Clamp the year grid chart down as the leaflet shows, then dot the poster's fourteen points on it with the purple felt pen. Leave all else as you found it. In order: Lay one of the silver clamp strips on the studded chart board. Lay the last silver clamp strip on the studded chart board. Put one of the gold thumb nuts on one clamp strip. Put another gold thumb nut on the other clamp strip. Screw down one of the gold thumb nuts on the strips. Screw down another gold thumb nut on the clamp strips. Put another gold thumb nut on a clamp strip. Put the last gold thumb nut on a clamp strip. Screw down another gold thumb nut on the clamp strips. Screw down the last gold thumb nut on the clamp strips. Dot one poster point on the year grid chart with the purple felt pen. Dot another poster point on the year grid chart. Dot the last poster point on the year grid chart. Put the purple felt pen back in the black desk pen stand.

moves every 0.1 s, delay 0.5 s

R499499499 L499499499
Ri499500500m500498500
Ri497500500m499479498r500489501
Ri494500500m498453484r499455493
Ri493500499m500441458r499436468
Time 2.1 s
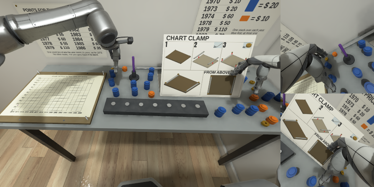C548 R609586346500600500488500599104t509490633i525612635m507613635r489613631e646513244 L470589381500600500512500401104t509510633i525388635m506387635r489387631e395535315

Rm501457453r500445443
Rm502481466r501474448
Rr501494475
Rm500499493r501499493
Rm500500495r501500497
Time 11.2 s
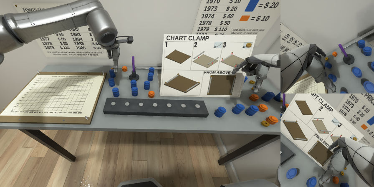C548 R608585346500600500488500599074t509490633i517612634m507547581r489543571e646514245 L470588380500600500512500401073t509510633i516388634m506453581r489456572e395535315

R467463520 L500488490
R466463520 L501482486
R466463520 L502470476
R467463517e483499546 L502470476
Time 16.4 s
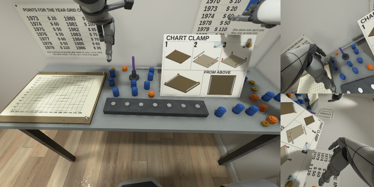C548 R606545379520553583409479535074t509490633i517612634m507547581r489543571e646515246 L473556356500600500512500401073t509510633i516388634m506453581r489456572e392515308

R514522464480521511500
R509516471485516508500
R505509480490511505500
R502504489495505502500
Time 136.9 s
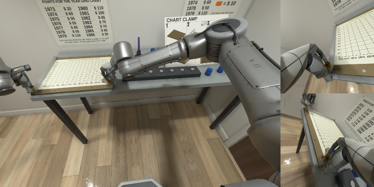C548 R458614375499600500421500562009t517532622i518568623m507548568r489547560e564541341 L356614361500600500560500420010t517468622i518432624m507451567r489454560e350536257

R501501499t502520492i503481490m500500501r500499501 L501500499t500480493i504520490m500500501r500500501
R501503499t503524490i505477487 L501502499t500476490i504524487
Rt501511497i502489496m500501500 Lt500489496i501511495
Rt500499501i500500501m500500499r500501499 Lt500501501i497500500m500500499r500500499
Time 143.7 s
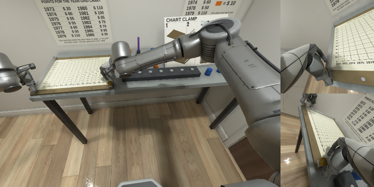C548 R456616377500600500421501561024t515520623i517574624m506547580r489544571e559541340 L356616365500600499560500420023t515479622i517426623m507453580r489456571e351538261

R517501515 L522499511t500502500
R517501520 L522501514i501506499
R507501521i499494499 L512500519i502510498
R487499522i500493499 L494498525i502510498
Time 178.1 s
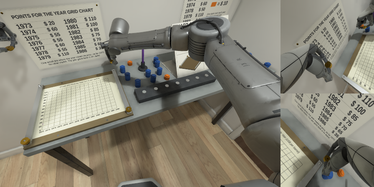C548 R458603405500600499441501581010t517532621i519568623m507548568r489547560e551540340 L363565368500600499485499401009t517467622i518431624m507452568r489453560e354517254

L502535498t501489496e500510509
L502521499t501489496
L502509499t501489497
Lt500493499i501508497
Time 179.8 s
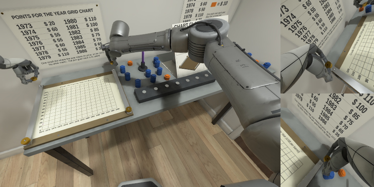C548 R458604405500600500441500581010t517532621i519568623m507548568r489547560e551541341 L362604368500600500485500401010t517468622i518431624m507452569r489453560e351528258

R501503501 L501503500
R501502500 L501501500
R501501500 L501501500
R502501500 L501501501
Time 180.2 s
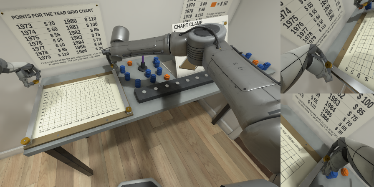C548 R458610405500600500441500581010t517532621i519568623m507548568r489547560e551545341 L361610368501600500484500401010t517468622i518431624m507452569r489453560e351531259

L501500500
R501500499 L501499499
R501500499 L501500499
R501501498 L501501499
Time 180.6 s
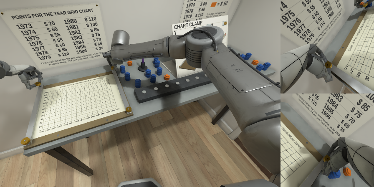C548 R458613405500600500441500581010t517532621i519568623m507548568r489547560e550547341 L361613368501600500485500401010t517468622i518431624m507452569r489453560e351532260

hold
hold
hold
R501499500
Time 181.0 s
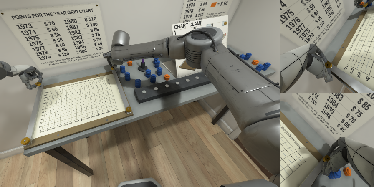C548 R458614405500600500441500581010t517532621i519568623m507548568r489547560e550547341 L361614368501600500484500401010t517468622i518431624m507452569r489453560e351532260

Rt502510498i501489494 L501499500
R501499500
R502500500 L502500501
R502501499 L502500500t501493499i501506498
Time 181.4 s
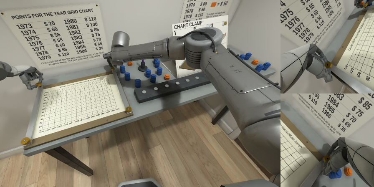C548 R458615405500600500441500581010t517532621i519568623m507548568r489547560e550547341 L361614368501600500484500401010t517468622i518431624m507452569r489453560e351533261

R501501498 L502501498t501493499
Lt501492499i501506498m500500499
Lt501493498i501505498
Lt501494498
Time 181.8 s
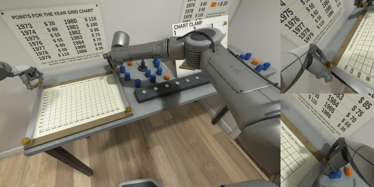C548 R458615406500600500441500581010t517532622i518567623m507548568r489547560e550548341 L361614369501600500485500401010t517468622i518431623m507452569r489453560e352533261

Li500505498
Rt502508498i501493498 Lt501496499i500504499
R502499499t501503499i501497499 Lt500499500i500501500
Rt500499500i500501500 Lt500501500i501500500
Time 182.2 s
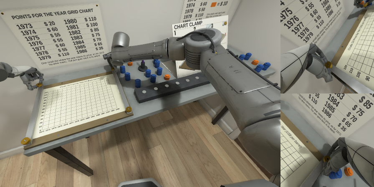C548 R458615405500600500441500581010t517531622i518567622m507548568r489547560e550548341 L361615368501600500484500401010t517468622i518431624m507452569r489453560e352533261

R501500499 L501499499i501499500
Rt500499500 Lt500501500
Rt500499500i500500499 Lt500501500i500499500
Rt500497500i500503500 Lt499503500i499497500
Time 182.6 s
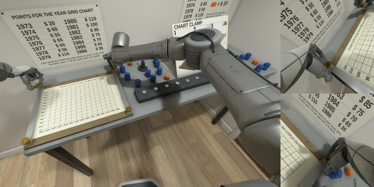C548 R458615405500600500441500581010t517531622i518567622m507548568r489547560e550548341 L361615368501600500484500401010t517468622i518431624m507452568r489453560e352533261

Rt499496500i499504500 Lt499505500i499496500
Lt499504500
Rt500499500m500499505r500498505 Lt500501500m500501505r500502505
Ri500502501m500498508r500497507 Lm500501506
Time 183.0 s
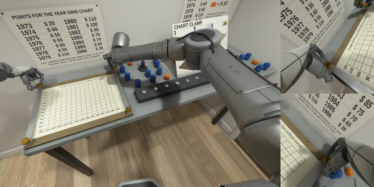C548 R458616405500600500441500581013t516530622i518569623m507548568r489547560e550548341 L361615368501600500484500401013t516470622i519430624m507452568r489453560e351533261

R500500498m500498508r500497507 L504500499500500501500i499499500m500499508r500501506
R499501497m500500507r500499506 L505501499m500500507r500501506
R495501494 L499501499500500501500m500500506r500501505
R493500491m500501503r500500503 L492499499m500501504r500501504
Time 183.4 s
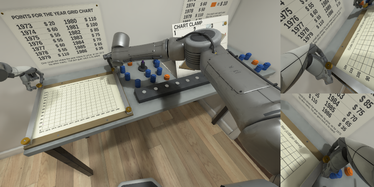C548 R458616405500600500441500581018t516526622i518573622m507548568r489547560e550548341 L361615368501600500484500401019t516474622i518426624m507452568r489453560e351533261

R496499485 L488499492
R503498482501500500500 L491498485
R511498492 L504498487
R517499506 L517498494
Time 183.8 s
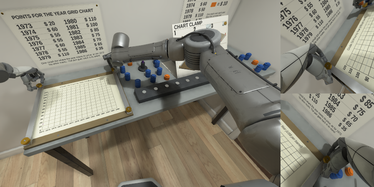C548 R457616405500600500441500581018t516526622i518574623m507546577r489544568e550548341 L362616368500600500484500401019t516473622i517425624m507452576r489455567e351533261

R521500513i499500500e507499501 L525500496i501503499
R524500517e506497500 L527500497i501508498e502499505
R510500522i499493499 L521499510i502511497
R489498524i500493499 L511498526i501509497
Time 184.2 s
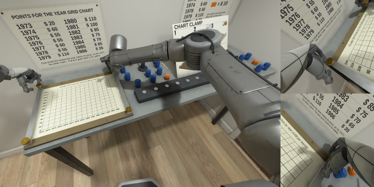C548 R456616400500600501441499581018t516526622i518575623m507547580r489544571e551549341 L358616365500600500485500401018t516473622i517425624m507453580r489456571e351533258

R478499512i500499500 L495500523i500501500
R478500495 L483500511i500498501
R481497486 L476497503t500499500
R479499484t501505499 L471498502
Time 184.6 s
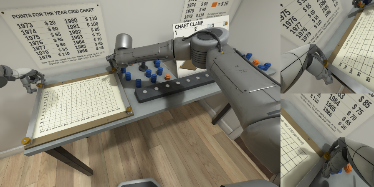C548 R463616404500600501441500581021t516526622i517580624m507547580r489544571e556547341 L365616364500600500485500401020t516473622i517420625m507453580r489456571e351532257

R493500479t501507499 L481501489t502489498
R514499474t501508499e526493504 L492500473t502491499
R525497485t500502500 L508495474t500498500
R523496502t500499500 L520495486t500501500
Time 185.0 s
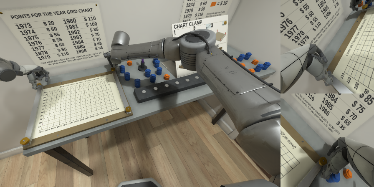C548 R456616409500600500441500581022t515522623i517574624m507547580r489544571e545549340 L366616372500600499485499401023t515479623i518427623m507453580r489456571e352533265

R520500512 L524500494
R522501517 L526502497i502509498
R509500521i500492498 L520500511i502511497e505503517
R489498524i500493498 L511498526i501509497e510504532
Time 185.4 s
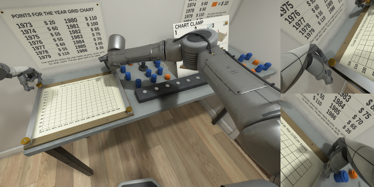C548 R455616400500600501441500581017t516527622i517575624m507547580r489544571e551548340 L358616367500600500485500401017t516472622i518425624m507453580r489456571e352533259

R478498512i500499500 L495500523i500501500e508505525
R479500495 L483501511i499498501e504504512
R481498486 L475498503t500499501
R479499483t501504499i500501500 L468499502
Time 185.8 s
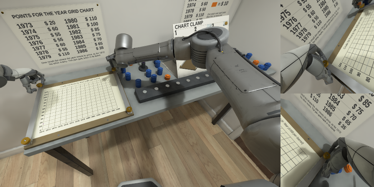C548 R463616404500600501441500581020t516527622i517579625m507547580r489544571e556547341 L365616364500600500485500401020t516473622i517420625m507453580r489456571e351532257

R500501502t501506499 L498502500500500500500i500499500 B500500500
R506502509 L497504500500501500500i500499500 B500500500
Rt501506500
hold
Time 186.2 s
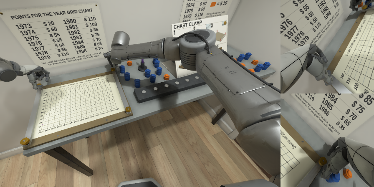C548 R456616409500600500441500581022t515523623i517574624m507547580r489544571e545549340 L366616372501600499485499401019t516475621i518427623m507453580r489456571e352533265

Rt502509499 L496500500500502500500
L494500499i500501500
R499501495499500500500t502510499 L487500492500503501500t500497500i500503500
R500500489499499500500t502510499 L478499486500504502500t501493499i501506498m500500497r500500498
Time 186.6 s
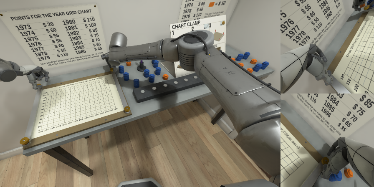C548 R455616409500600501441499581021t515524622i517575624m507547580r489544571e543549341 L365616373501600500487500401020t515475622i517425623m507453580r489456571e351534266

R496500488t502509499 L475499489t500498500i500499500m499500500r500500501
R491499489 L482499496t501497500i500498500m500500501r500500501
R495499485t501504499 L487498492t500501500m500500502
R504498481t500502499 L491497485t500501500
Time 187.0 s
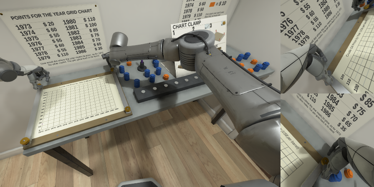C548 R455616409500600501441499581022t515523622i517575624m507547580r489544571e544549341 L366616373502600499487500401020t515475622i517425623m507453580r489456571e352534266

R512498490t499496501e510496502 L503497486
R516498504t499494501 L517498492e500498499
R519499513 L523499495e501496501
R523500516 L526500496
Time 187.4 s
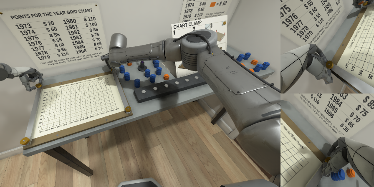C548 R454616404500600500440500580014t516530622i517575624m507547580r489544571e547549341 L358617369500600499483500401016t516472622i518426623m506453579r489456571e352533262

R511500521i499494499 L522500509i501509499
R490498525t500499500i500493499 L513499525i501509498
R478499514i500498500 L497500524i500503499
R478500496i500501500 L484501511i500499500
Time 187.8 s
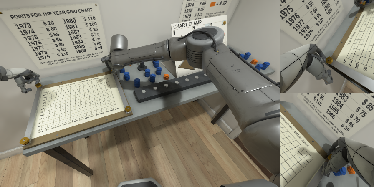C548 R457616401500600500440500580016t516530622i518577624m507547580r489544571e552547341 L358616365500600500484500401020t516473622i517421624m507453580r489456572e351532258

R480498486i500501500 L475498505
R479499484t501506499 L476498505t502488500
R493500479t502510499 L483500491t502488499
R513499474t502510499e525493504 L491499473t502492499
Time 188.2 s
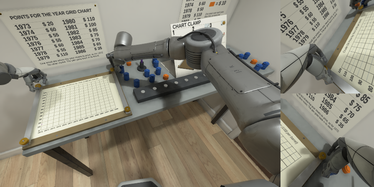C548 R459616410500600499440500580018t516527622i517574624m507547580r489544571e547548341 L365616369500600499483499401017t516473622i517426623m507453580r489456572e351533263

R523497483t501503500 L506496472t500500499
R522496500t500499500 L519495485t500502500
R520500512 L523499494
R521501517 L525502497t500502501
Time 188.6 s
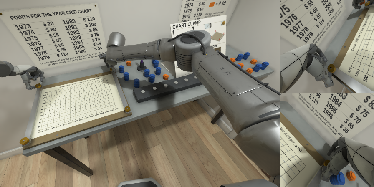C548 R451616407500600499440500580025t515520623i517575624m507547580r489544571e541549340 L357616373500600499483500401022t515477623i517425623m507453580r489456572e353534266

R510500521i499494499 L521500509t500501500i502509498e505502516
R491498524i500494498 L513499525i502509498e510504530
R479499513i500499500 L497499524i500503500
R478500496 L483501511i499499500
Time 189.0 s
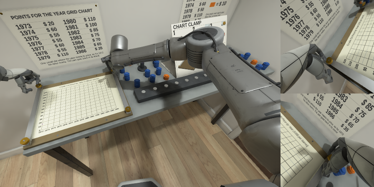C548 R457616401499600500440500580018t516528622i518578624m507547580r489544571e551547341 L358616365500600500484500401019t516472622i516420625m507453580r489456572e351532258

R480498486 L475499505i499498501
R478499484 L475499505t502489499
R493500479t502510499e504495501 L483500491t502488499
R513499474t502510499 L491499473t501492499
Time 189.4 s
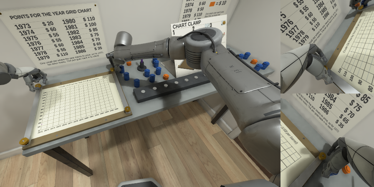C548 R459616410500600499440500580018t516527622i517574623m507547580r489544571e547548341 L365615369500600500483500401017t516473622i518426623m507453580r489456572e352532263

R524497483t501504500 L506495473t500499500
R522497500t500499500 L519495485t500502500
R520500511 L523500494500500500500
R521501516i499497499 L525502497
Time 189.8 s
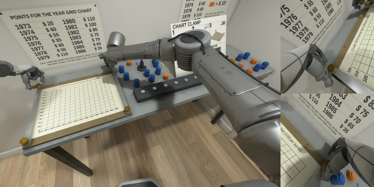C548 R451616407500600499440500580025t515520623i517575624m507547580r489544571e541549340 L357616373500600500483500401022t515477623i517425624m507453580r489456572e353534266

R510500521i499494498 L521500509t500501500i502509497
R491498525i500494498 L513498525i502509497e509506530
R479499513i500499500 L497500524i501503499e509504527
R478500496 L484501512i500499501
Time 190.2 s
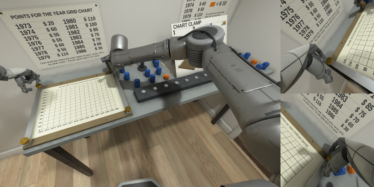C548 R457615401499600500440500580018t516528622i518578625m507547580r489544571e551546341 L358615365500600500484500401019t516472622i516420625m507453580r489456572e351532258

R480499486 L473500505i499498501
R478500484e487499498 L470501505t502489500
R491500478t502509499e504493501 L481501491t502487499
R513499474t502510499 L491499472t502491499
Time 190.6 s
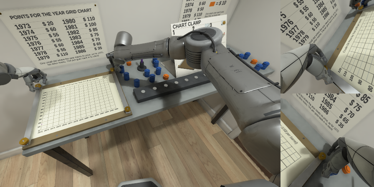C548 R459616410500600499440501580018t516527622i517575623m507547580r489544571e547548341 L365616369500600500483500401017t516473622i518426623m507453580r489456572e351533263

R524496483t501503500 L506495472t500499500
R523497500t500499500 L519495485t500502500
R520501511 L523499495
R522502516 L525502497t500502500
